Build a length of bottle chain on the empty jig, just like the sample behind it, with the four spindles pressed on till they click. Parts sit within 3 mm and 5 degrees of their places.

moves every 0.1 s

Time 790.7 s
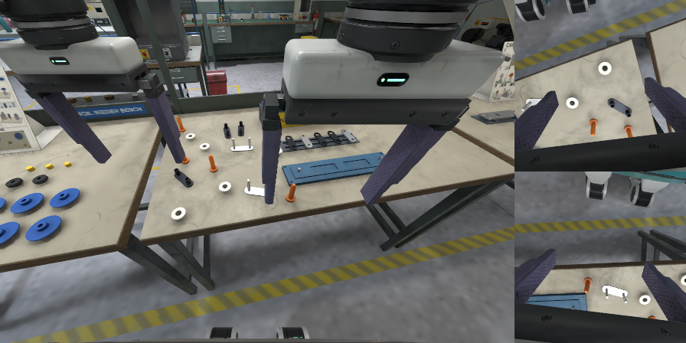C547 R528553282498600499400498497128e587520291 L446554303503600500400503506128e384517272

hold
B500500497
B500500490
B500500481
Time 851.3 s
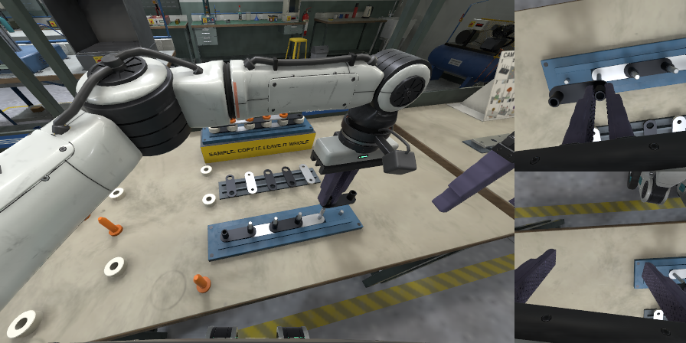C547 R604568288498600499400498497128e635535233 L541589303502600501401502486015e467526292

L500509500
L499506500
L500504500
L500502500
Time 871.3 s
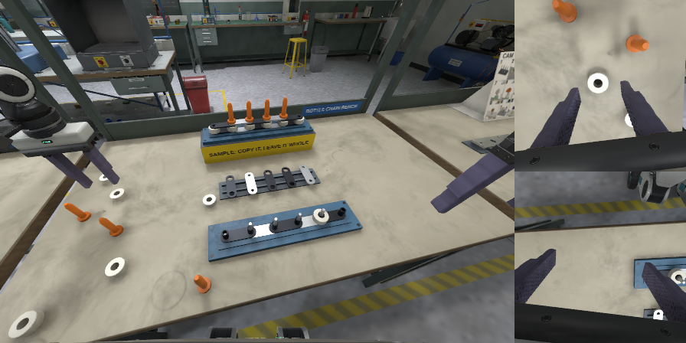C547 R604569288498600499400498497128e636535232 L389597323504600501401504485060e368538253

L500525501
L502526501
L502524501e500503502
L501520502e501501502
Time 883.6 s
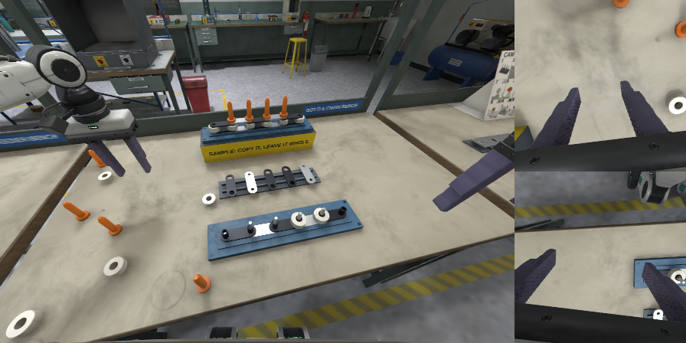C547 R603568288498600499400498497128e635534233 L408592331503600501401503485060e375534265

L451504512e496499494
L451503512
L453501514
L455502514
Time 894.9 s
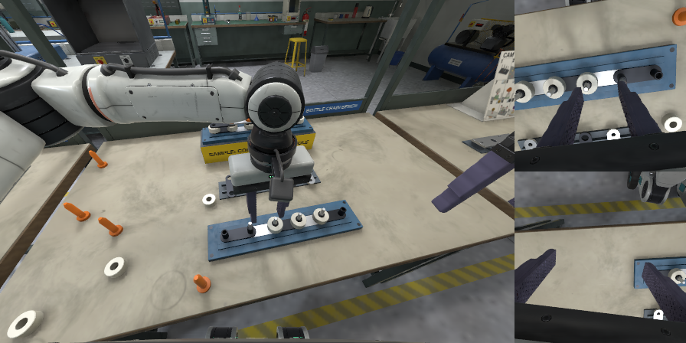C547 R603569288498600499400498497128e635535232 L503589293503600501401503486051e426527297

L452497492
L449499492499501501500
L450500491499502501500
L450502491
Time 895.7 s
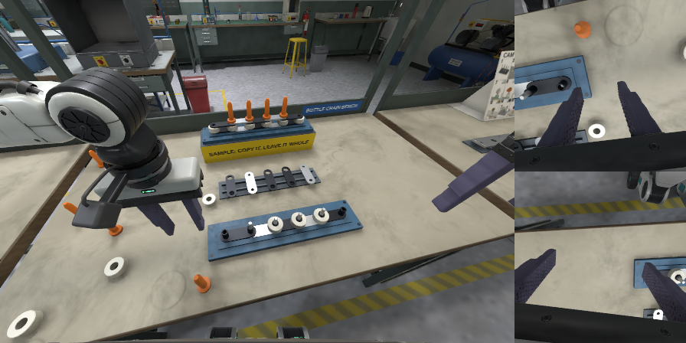C547 R603568288498600499400498497128e636535232 L458589285503600501401503490051e383530275

L451502491
L450501491500501501500
L449500490500502501500
L449501486499502501500
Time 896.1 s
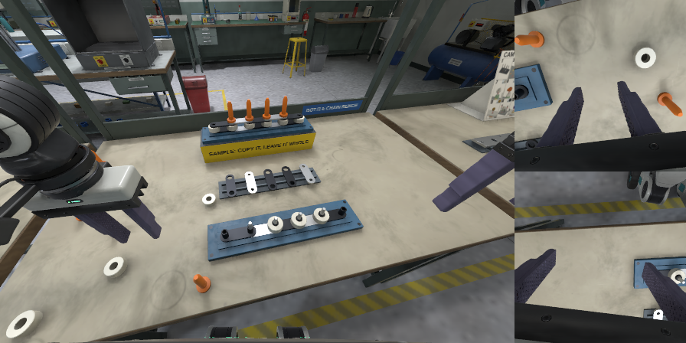C547 R604568288498600499400498497128e636534233 L436589281503600501400504491051e367534252

L450501482499503501500
L453502479500503501500
L455502477500503501500
L456503476500503501500
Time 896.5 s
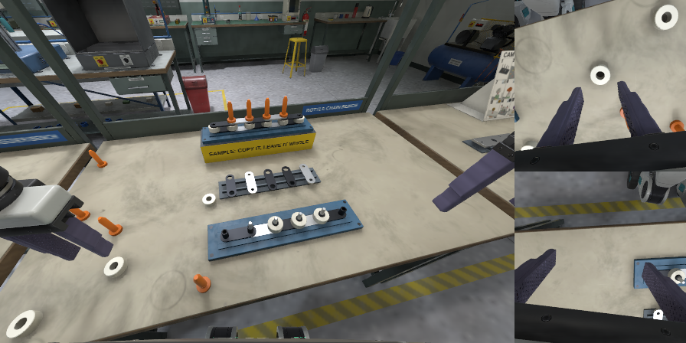C547 R604568288498600499400498497128e636534233 L415590272504600501400504496051e361539223

L456504474499502501504
L460505470499501501500
L465508467500501501507
L469510466
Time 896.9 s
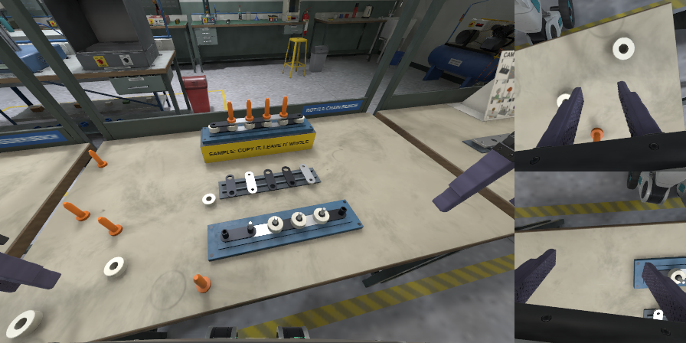C547 R604568288498600499400498497128e636534233 L398592259503600501400503499057e365542194

L473512468500500501503
L480515475
L486519483
L492522492
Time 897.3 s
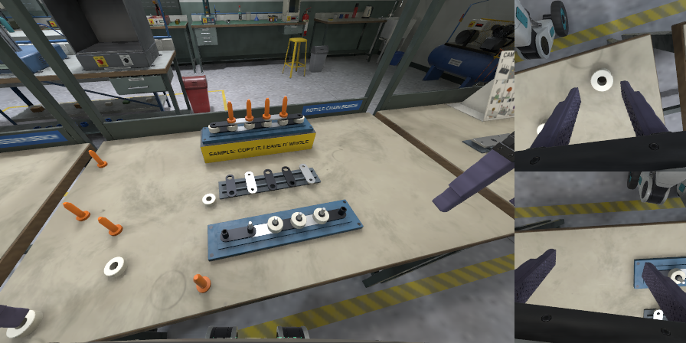C547 R604568288498600499400498497128e635534233 L388599248503600501400503499060e375544176

L497524498
L499523501
L500521501
L500515500500500500500
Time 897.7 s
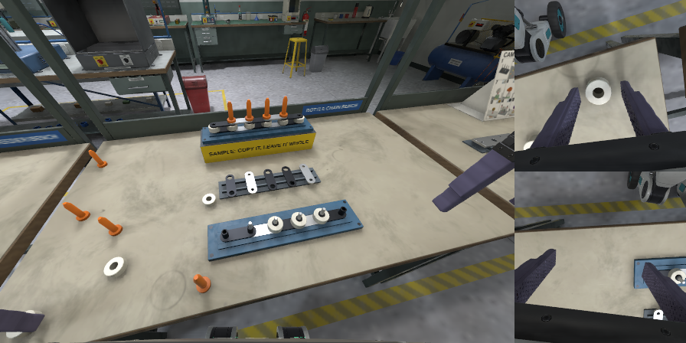C547 R603568288498600499400498497128e636534233 L387609247503600501400503499060e376542175

L500509500
L500504500
hold
hold
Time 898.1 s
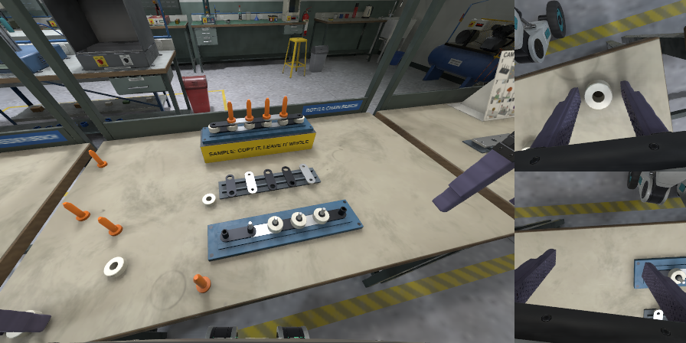C547 R603568288498600499400498497128e635534233 L387612247503600501400503499060e376542175

L500500500500500500468
hold
hold
hold
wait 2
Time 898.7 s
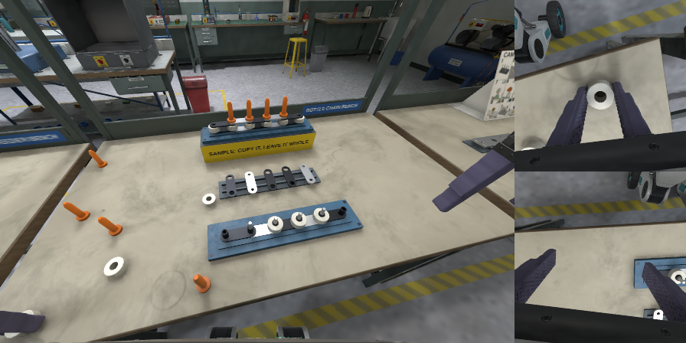C547 R603568288498600499400498497128e636534233 L387612247503600501400503499038e376542175

hold
hold
L500495500e501504500
L500489500e501504500
L501482501e499501501
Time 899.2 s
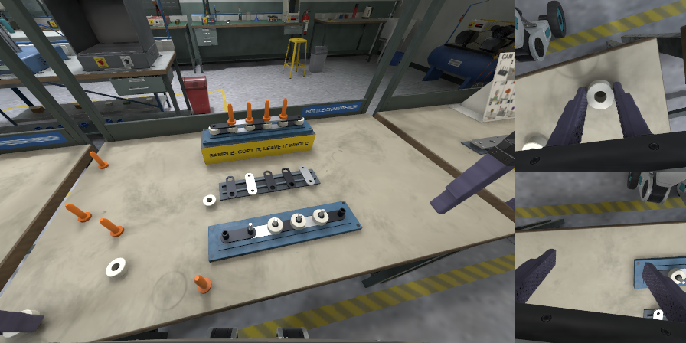C547 R604569288498600499400498497128e636535232 L387610247503600501400503499038e376544175

L502475502e497502504
L504471507e492501511
L507473512e487499520
L514479519
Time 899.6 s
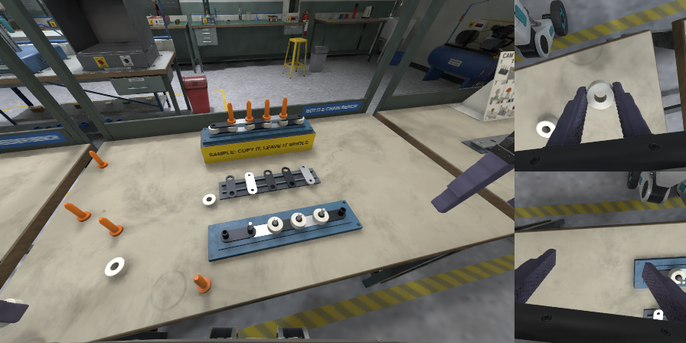C547 R603569288498600499400498497128e636535232 L390597251503600501400503499038e373544180

L521484527
L527489532
L532492534
L537494533500499499500
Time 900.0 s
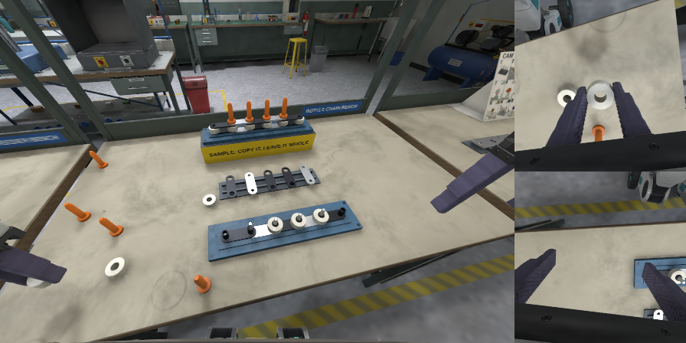C547 R604569288498600499400498497128e636535232 L403593265502600500400502498038e363541202

L540495531500498499500
L543495526501497500500
L545496521501497500500
L545496520501497499500
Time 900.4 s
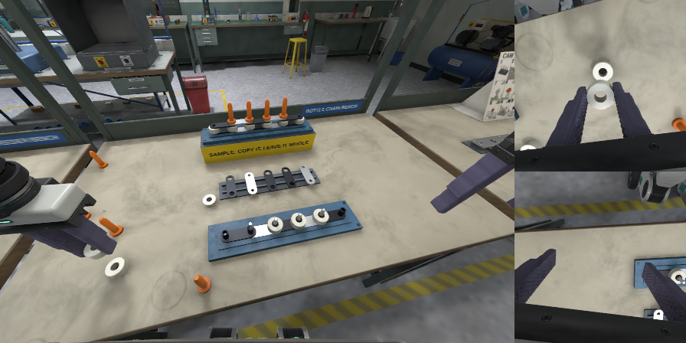C547 R603569288498600499400498497128e636535232 L422591276502600500400502494038e361538231

L546496520500497499500
L548497516500497499500e521493560
L550498512e526491556
L551499509501499499500e531492553
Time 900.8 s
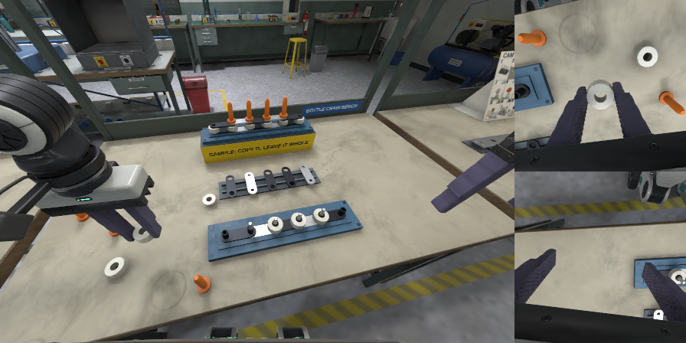C547 R603569288498600499400498497128e636534232 L443589283502600500400502491038e371535259

L551500508500498499500e535493550
L551499509500498499500
L551499510
L551498510501499499500
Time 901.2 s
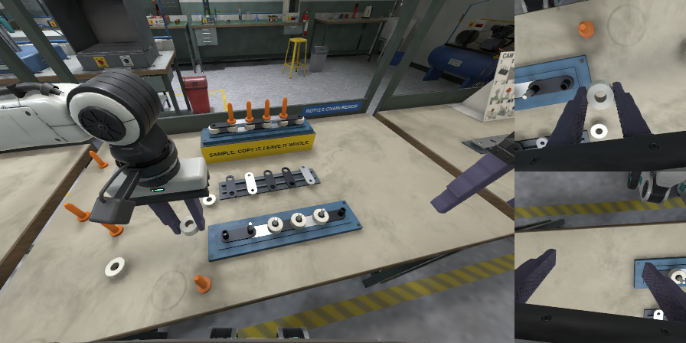C547 R604569288498600499400498497128e636535232 L466589287502600500401502488038e389532280

L550498509501498499500
L550500510
L549502510500499499500e545495521
L541504508500499499500
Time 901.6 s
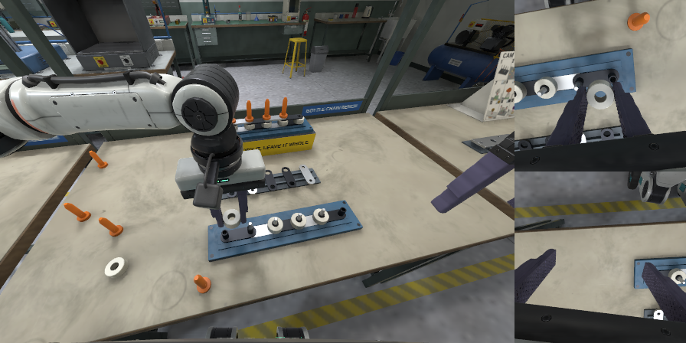C547 R603569288498600499400498497128e635534232 L487589291502600500401502486038e410530293

L531506505501499499500
L519510503
L509513501
L504513500
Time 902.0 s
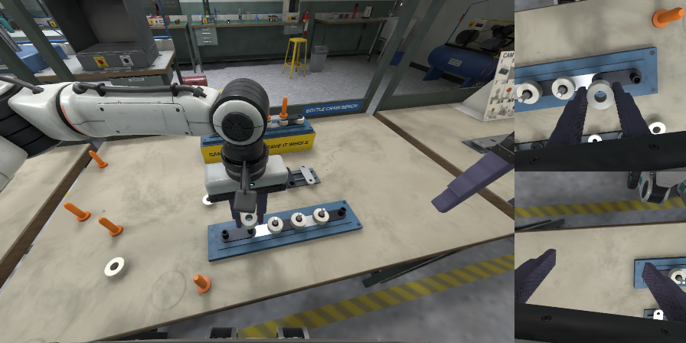C547 R603569288498600499400498497128e636535232 L495594292502600501401503485038e419531296

L502511499
L500509500
L499508501
L499507500
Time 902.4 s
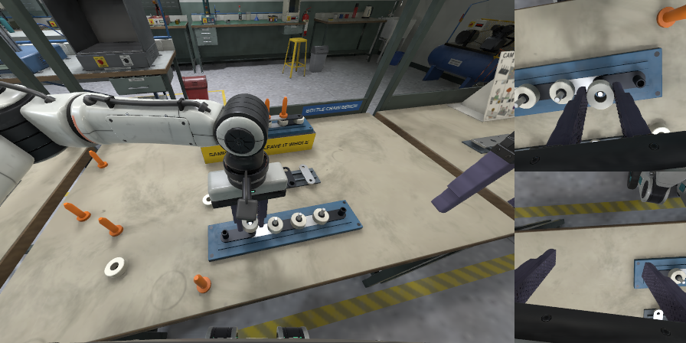C547 R603569288498600499400498497128e636535232 L495598292503600501401503485038e419534296

L500506500
L500505500
L499503500
hold
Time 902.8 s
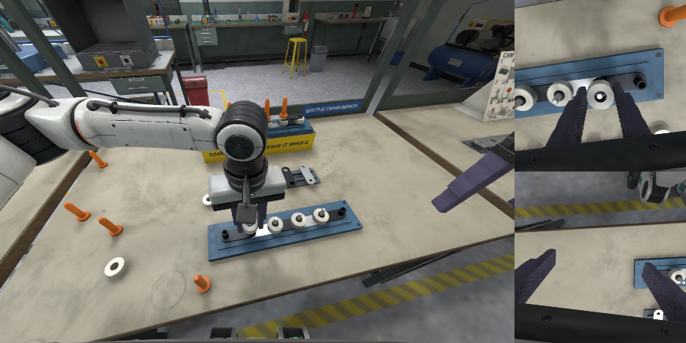C547 R604569288498600499400498497128e636535232 L495600292503600501401503485038e419535296

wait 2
L501501500
L502501500
L501502500
L500503500
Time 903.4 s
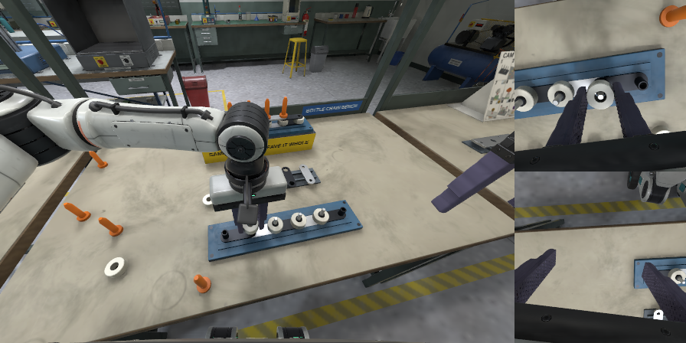C547 R604569288498600499400498497128e636535232 L495600292503600501401503485038e419535296

L500504500
L500503501
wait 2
L500500500
hold
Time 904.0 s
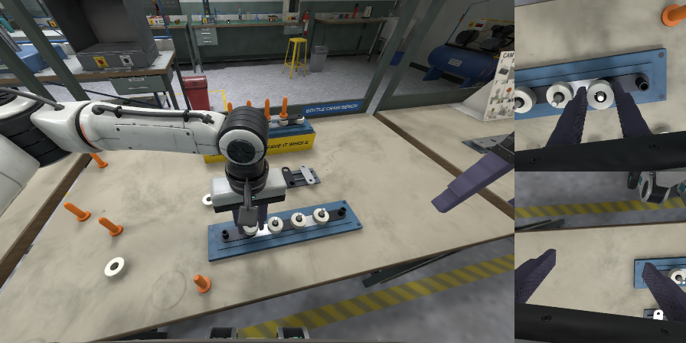C547 R604569288498600499400498497128e636535232 L495602292503600501401503485038e419536296

hold
L499502500
L499503500
L499505499
L500506499
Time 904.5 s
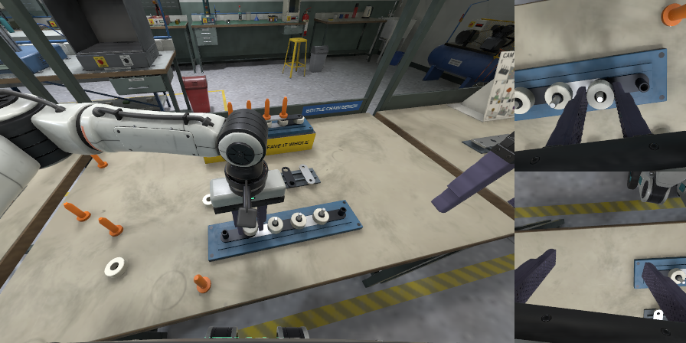C547 R603569288498600499400498497128e636535232 L495603292503600501401503485038e419537296

L500507500
L500506501
L500505500
L500504499
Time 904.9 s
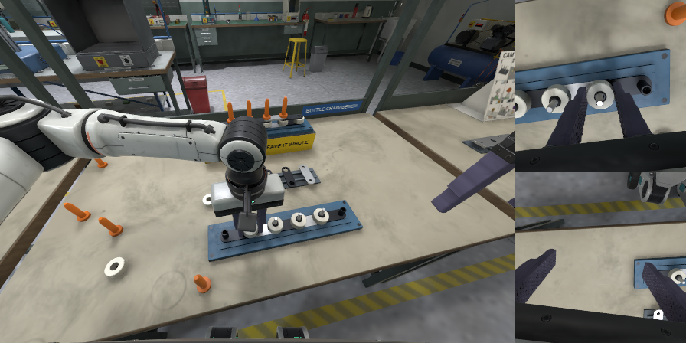C547 R603569288498600499400498497128e636535232 L495606292503600501401503485038e419538296

hold
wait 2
L500500500500500500514
L500500500500500500513
hold
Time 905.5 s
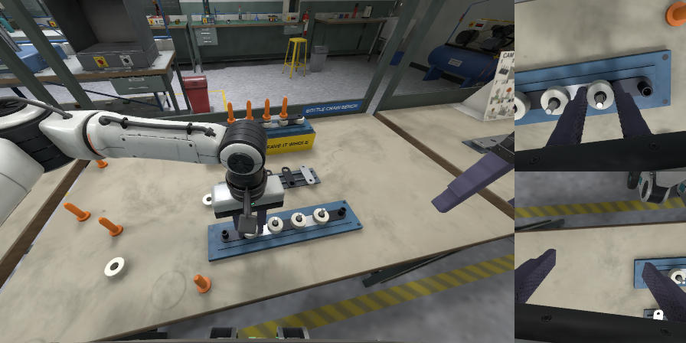C547 R604569288498600499400498497128e636535232 L495606292503600501401503485041e419539296

hold
hold
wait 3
L501496500
L501491500
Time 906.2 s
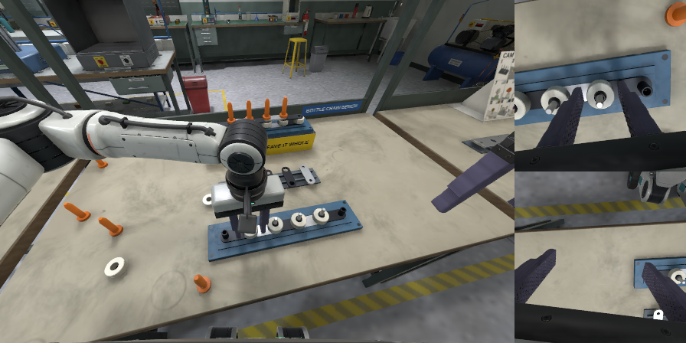C547 R604569288498600499400498497128e636535232 L495605292503600501401503485051e419538296

L501483501
L500477501
L497474499
L493474499500499500504e494484497
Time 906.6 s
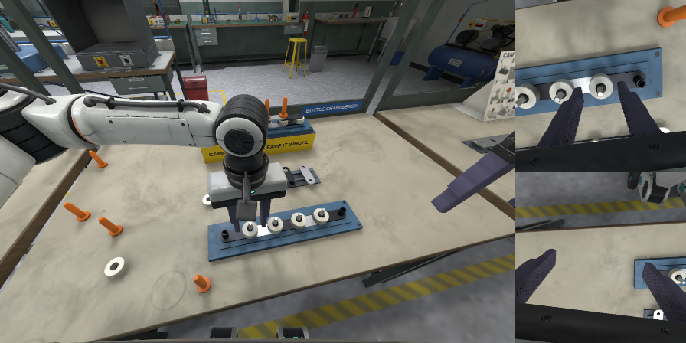C547 R603569288498600499400498497128e636535232 L495596292503600501401503485051e419534296

L484480497e485487494
L475487494e475493491
L464495491e465499487
L457500488
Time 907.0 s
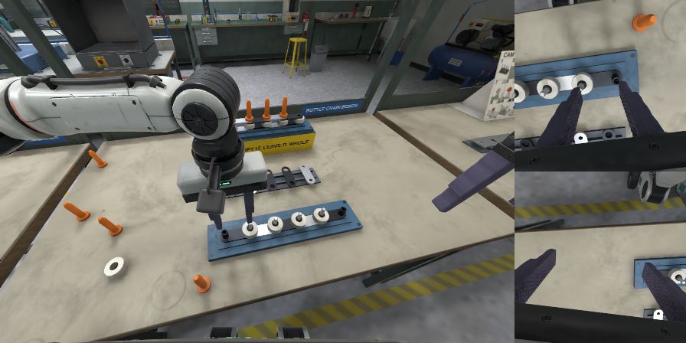C547 R603569288498600499400498497128e635535232 L484590289503600502401503484055e408530292

L453503487
L452502488
L452501488
L453501488
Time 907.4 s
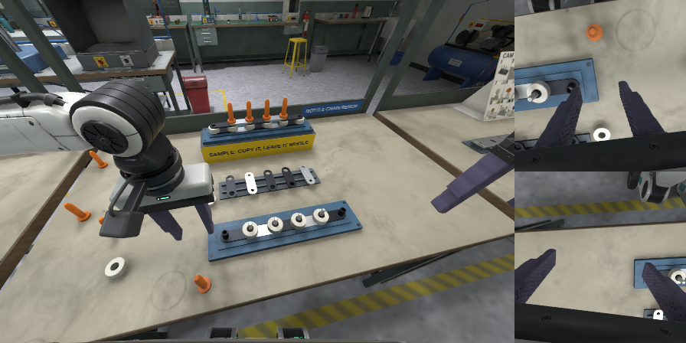C547 R604569288498600499400498497128e636535232 L463591284504600502401504484055e387533279

L454501489499500501505
L455502490499500501503
L455503490
L455504490500500501504
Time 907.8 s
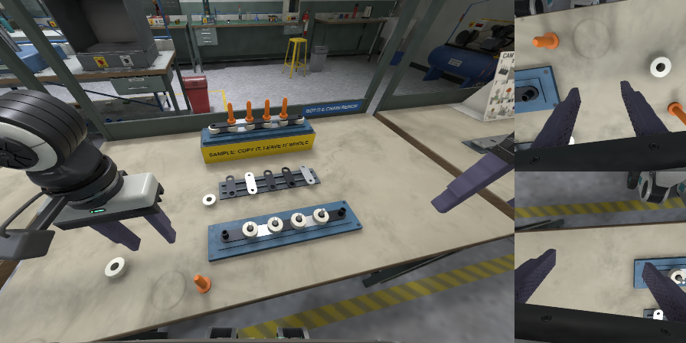C547 R604569288498600499400498497128e636535232 L443592279503600501401504485060e371536259

L455503488
L456503486
L462506488
L470510490
